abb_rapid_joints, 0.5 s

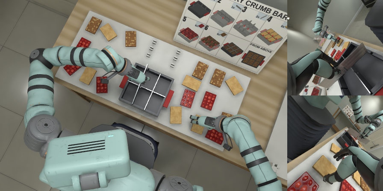R joints 39 94 -44 124 138 -64 -47, 344 -267 53, 0 0 -100, -5 100 0, 57, tips 12 5 105, 17 74 106, 3 74 105. L joints 61 49 -41 124 104 -78 6, 400 31 126, 17 -13 -98, 2 99 -12, 0, tips 12 -34 104, 18 -44 105, 1 -43 105. Torso joints 243. Base. Camera 181 -77 1112, 16 7 -98, 41 -91 0
T_ROB_R: MoveAbsJ [39.2,93.6,-43.6,124.1,138.2,-64.4,-46.8], vmax, fine, tool0;
T_ROB_R: g_MoveTo 56.9;
T_ROB_R: Set_thumb [12.4,4.6,104.6];
T_ROB_R: Set_index [17.4,74.0,105.6];
T_ROB_R: Set_middle [3.4,74.1,105.1];
T_ROB_L: MoveAbsJ [60.7,49.0,-41.2,123.9,103.6,-78.0,6.1], vmax, fine, tool0;
T_ROB_L: g_MoveTo 0.0;
T_ROB_L: Set_thumb [12.5,-34.5,103.8];
T_ROB_L: Set_index [17.6,-43.6,104.9];
T_ROB_L: Set_middle [1.1,-43.5,104.6];
Set_torso [242.8];
Set_base [0.0,0.0,0.0];

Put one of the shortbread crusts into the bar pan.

T_ROB_R: g_MoveTo 57.2;
T_ROB_R: Set_thumb [12.5,4.7,104.6];
T_ROB_R: Set_index [17.3,74.0,105.6];
T_ROB_R: Set_middle [3.4,74.3,105.1];
T_ROB_L: MoveAbsJ [62.3,48.2,-43.5,120.3,108.1,-80.1,4.7], vmax, fine, tool0;
T_ROB_L: Set_thumb [17.8,-66.3,83.4];
T_ROB_L: Set_index [15.4,-21.8,92.2];
T_ROB_L: Set_middle [4.7,-31.8,98.1];
Set_base [0.0,0.1,0.0];
